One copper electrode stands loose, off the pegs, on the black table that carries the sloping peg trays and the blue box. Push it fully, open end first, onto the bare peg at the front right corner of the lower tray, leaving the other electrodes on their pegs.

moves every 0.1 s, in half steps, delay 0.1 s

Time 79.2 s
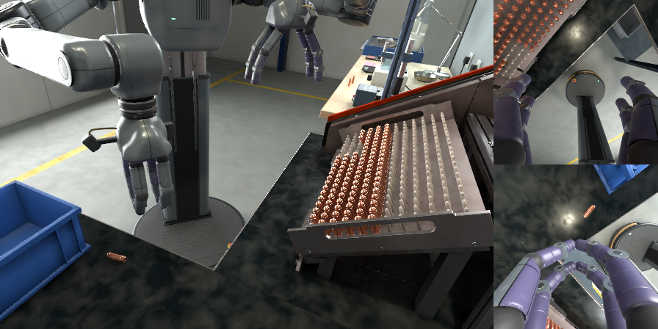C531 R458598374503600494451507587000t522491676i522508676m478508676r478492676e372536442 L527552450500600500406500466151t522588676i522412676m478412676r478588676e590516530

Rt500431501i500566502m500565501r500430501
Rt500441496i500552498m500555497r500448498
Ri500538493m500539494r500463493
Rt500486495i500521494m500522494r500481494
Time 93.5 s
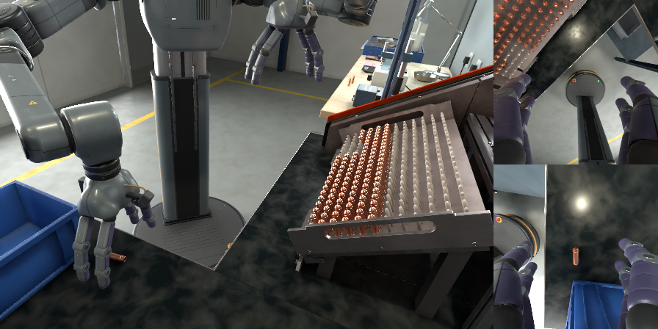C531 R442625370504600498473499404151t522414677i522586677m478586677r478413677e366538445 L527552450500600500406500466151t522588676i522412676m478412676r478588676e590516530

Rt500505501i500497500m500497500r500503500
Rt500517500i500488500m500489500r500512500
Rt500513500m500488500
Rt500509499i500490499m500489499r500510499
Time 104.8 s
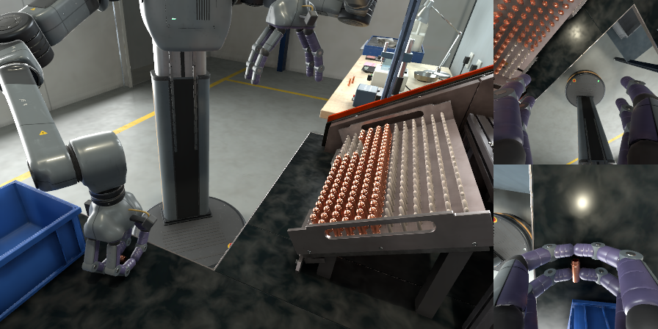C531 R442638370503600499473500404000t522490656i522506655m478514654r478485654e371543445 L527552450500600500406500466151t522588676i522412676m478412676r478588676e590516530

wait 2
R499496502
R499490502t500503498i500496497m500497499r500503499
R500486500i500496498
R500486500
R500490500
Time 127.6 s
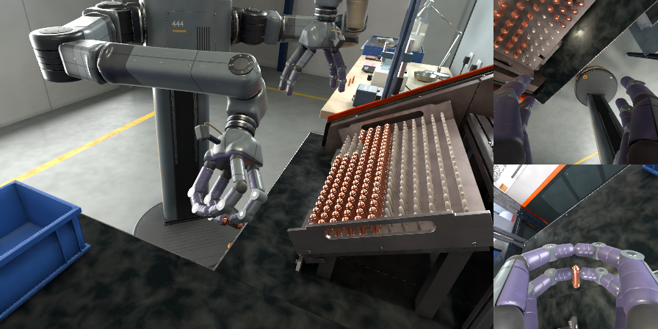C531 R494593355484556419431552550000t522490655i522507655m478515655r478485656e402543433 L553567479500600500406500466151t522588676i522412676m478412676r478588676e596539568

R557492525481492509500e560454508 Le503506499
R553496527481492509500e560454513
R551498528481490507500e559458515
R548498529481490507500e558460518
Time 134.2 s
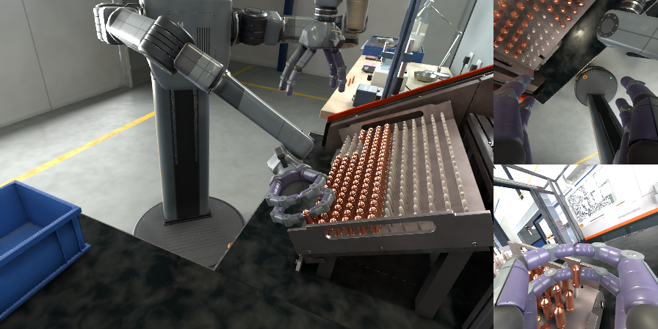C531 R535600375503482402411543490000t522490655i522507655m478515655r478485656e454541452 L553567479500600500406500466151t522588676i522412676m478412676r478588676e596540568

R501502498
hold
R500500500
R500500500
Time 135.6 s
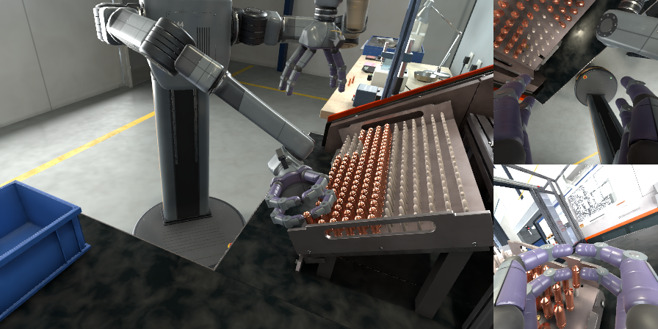C531 R535601375503482402411543490008t522485656i522512655m478517656r478483656e454542453 L553567479500600500406500466151t522588676i522412676m478412676r478588676e596540568

Rr500498500
hold
hold
hold
R498498499501500498500
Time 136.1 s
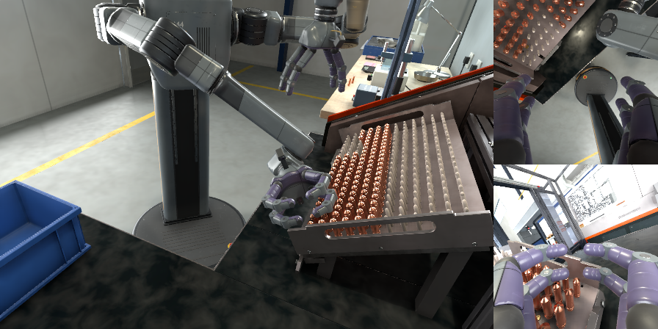C531 R535601375503482402411543490024t522479656i522522656m478521656r478479656e454542453 L553567479500600500406500466151t522588676i522412676m478412676r478588676e596540568

R498494499504498497500
R500492500507496494500
R500492500509496491500e492478494
R502492501510496489500
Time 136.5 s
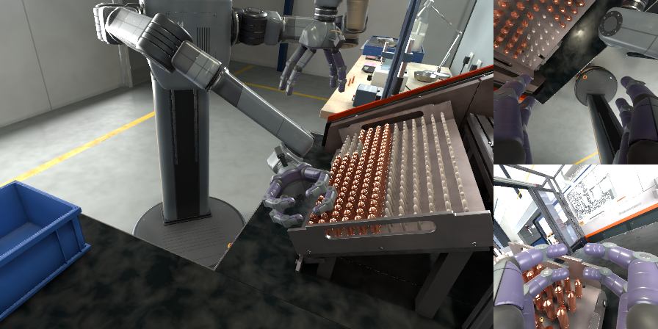C531 R535600375504486401412547490024t522479656i522522656m478521656r478479656e453540451 L553567479500600500406500466151t522588676i522412676m478412676r478588676e596540568

R503490499511494490500
R504494497512494488500
R504494497513494486500
R505494498512494488500
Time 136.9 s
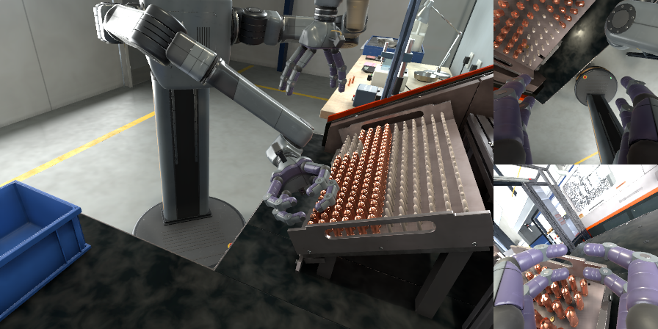C531 R536599375507494400417556491024t522479656i522522656m478521656r478479656e450535449 L553567479500600500406500466151t522588676i522412676m478412676r478588676e596540568

R505494498512494488500
R505498498511494490500
R505498498509494491500
R504502497507496494500
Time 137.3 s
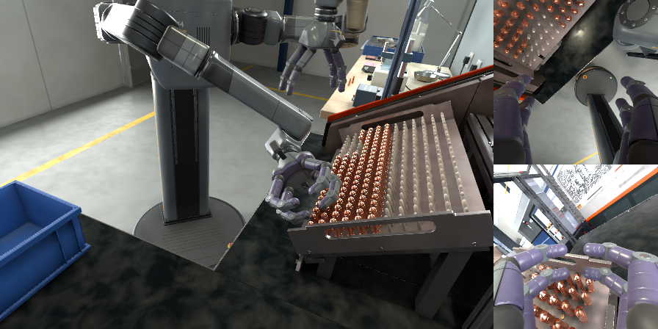C531 R538598374512502401423563492024t522479656i522522656m478521656r478479656e446532447 L553567479500600500406500466151t522588676i522412676m478412676r478588676e596540568

R502502496504498495500
hold
hold
R500500500
hold
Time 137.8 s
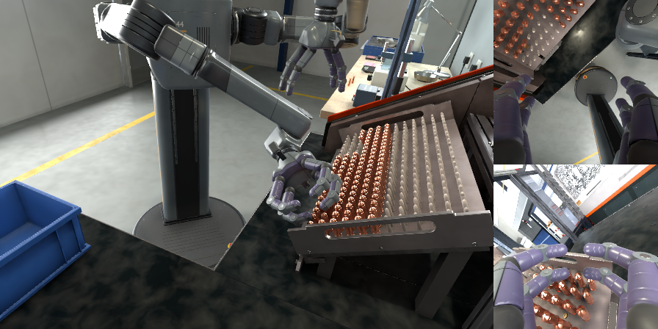C531 R538598374513504401425566493024t522479656i522522656m478521656r478479656e444532446 L553567479500600500406500466151t522588676i522412676m478412676r478588676e596540568

hold
R500500500
R503502499
R503504499
R502504501
R502502501
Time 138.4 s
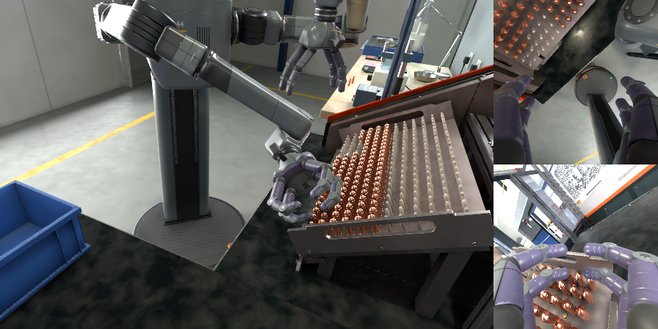C531 R539599374513504401425566493024t522479656i522522656m478521656r478479656e445532446 L553567479500600500406500466151t522588676i522412676m478412676r478588676e596540568

R500502500
R501504498
R503504499
Rm500501500
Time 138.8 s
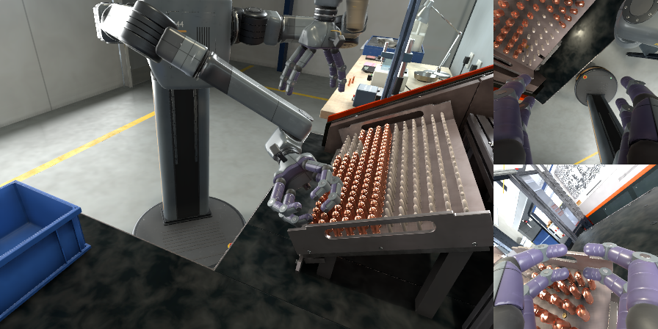C531 R539599373513504401425566493024t522479656i522522656m478521656r478479656e445533446 L553567479500600500406500466151t522588676i522412676m478412676r478588676e596540568

R503504499
R503506499
hold
R504508500
hold
R504508500m500502501
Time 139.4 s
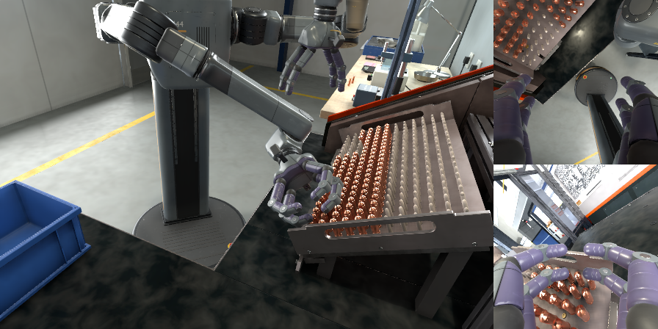C531 R539600373513504401425565493024t522479656i522522656m478520655r478479656e445533446 L553567479500600500406500466151t522588676i522412676m478412676r478588676e596540568

R504510500
hold
R505512498m500503502 L501500498
hold
R503502499500500500500
R503502499m500504503 L504502497
hold
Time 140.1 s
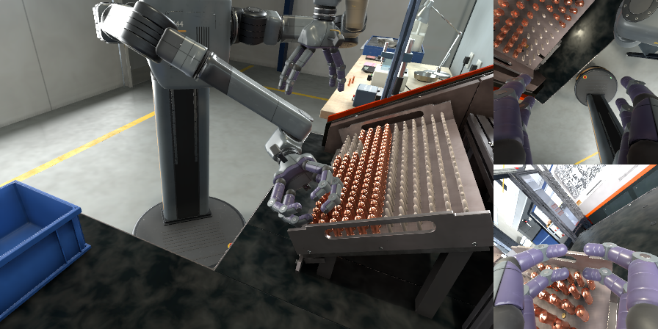C531 R539600373513505401424565493024t522479656i522522656m478521655r478479656e445533446 L553567479500600500406500466151t522588676i522412676m478412676r478588676e596540568

R502504501
hold
hold
R500502500
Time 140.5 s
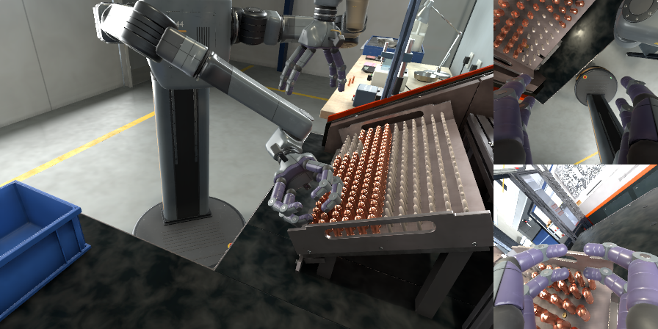C531 R539599373513504401424565493024t522479656i522522656m478522656r478479656e445533446 L553567479500600500406500466151t522588676i522412676m478412676r478588676e596540568

R497498501501498498500
R495492502
R491484505
R487478505m500499499
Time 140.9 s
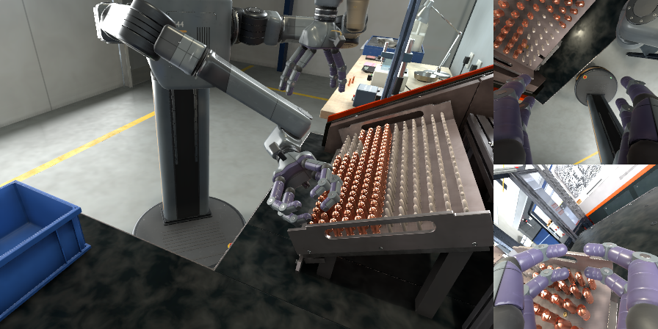C531 R539598374514505401425565493024t522479656i522522656m478523657r478479656e444532446 L553567479500600500406500466151t522588676i522412676m478412676r478588676e596540568

R482474505m500498499
R478470505e489462499
R475468506t500496500i500504500m500503499r500495500e495450506
R473468505t500487501i500512500m500512500r500487500e486456502
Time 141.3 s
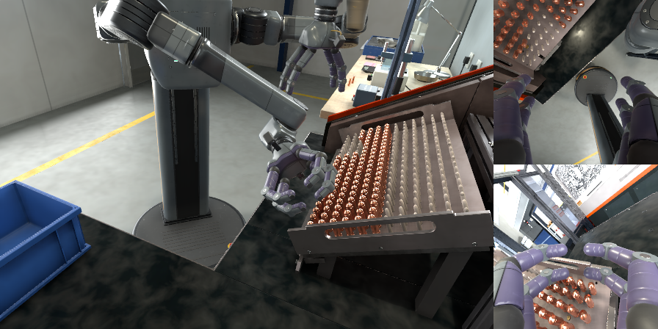C531 R534592375514505401425566492024t522479656i522522656m478522657r478479656e441525445 L553567479500600500406500466151t522588676i522412676m478412676r478588676e596540568

R471466506t500485508i500519512m500517511r500481512e481464498
R469464505500502500500t500485512m500516512e477464498
R467466504e471468495
R467466504m500503503
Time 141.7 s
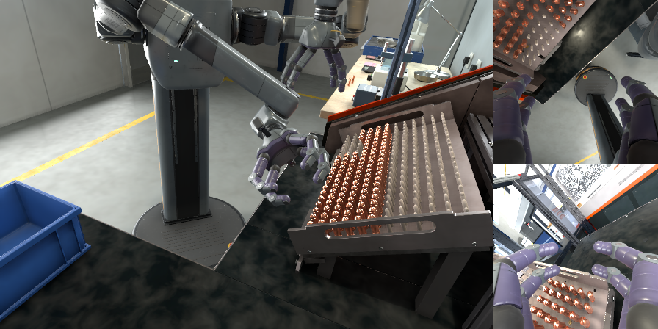C531 R528585376514505401425566493060t522462666i522540667m478540667r478460667e436516445 L553567479500600500406500466151t522588676i522412676m478412676r478588676e596540568

R466466506
R467470504t500496502
R470474503t500499500
R472478502t500501499
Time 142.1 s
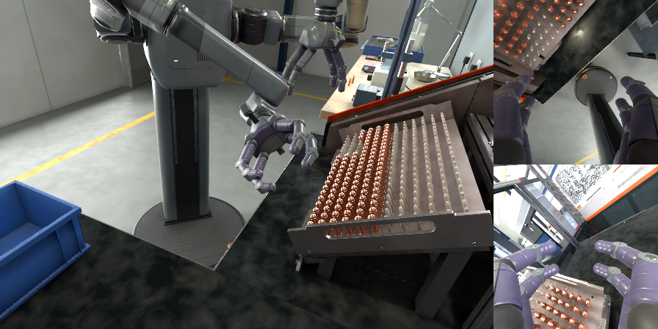C531 R520578378514505401425566493064t522458669i522541668m478541668r478459668e429509444 L553567479500600500406500466151t522588676i522412676m478412676r478588676e596540568

R479484501t500502499
R485488499
R490492502
hold
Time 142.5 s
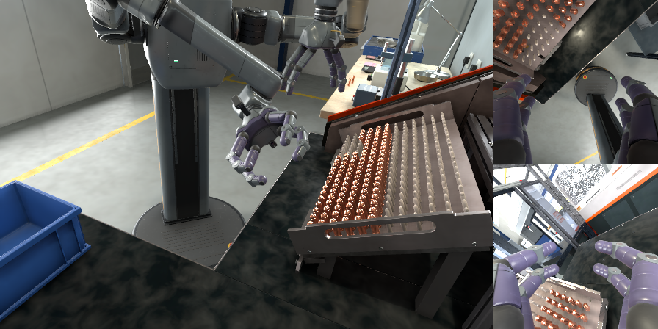C531 R516574378514505401425566493063t522459668i522541668m478541668r478459668e424505444 L553567479500600500406500466151t522588676i522412676m478412676r478588676e596540568

R498498499
hold
hold
hold
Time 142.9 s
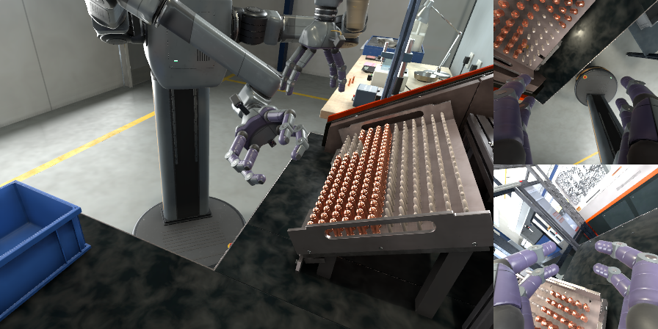C531 R516574378514505401425566493063t522459669i522541668m478541668r478459668e423504444 L553567479500600500406500466151t522588676i522412676m478412676r478588676e596540568

hold
hold
hold
hold
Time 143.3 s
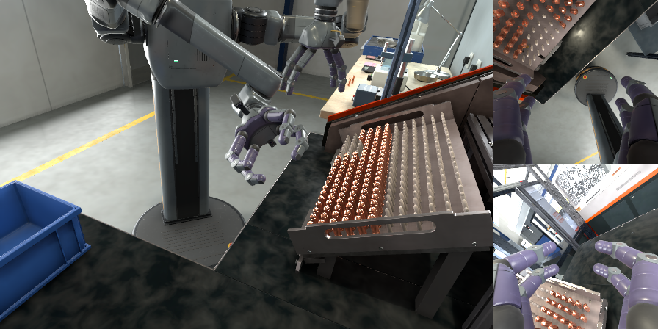C531 R516574378513505401425566493063t522459669i522541668m478541668r478459668e423504444 L553567479500600500406500466151t522588676i522412676m478412676r478588676e596540568

done
